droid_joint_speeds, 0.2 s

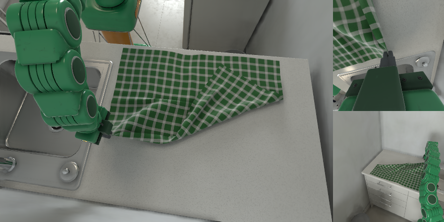R joints 49 19 16 6 -18 31 -72, 256 -742 992, 0 -1 -100, -11 -99 1, 3. Camera 491 -854 1564, -9 34 -93, 99 13 -5

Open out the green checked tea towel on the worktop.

[0.08, 0.09, 0.02, -0.02, 0.14, -0.05, -0.43, 0.97]
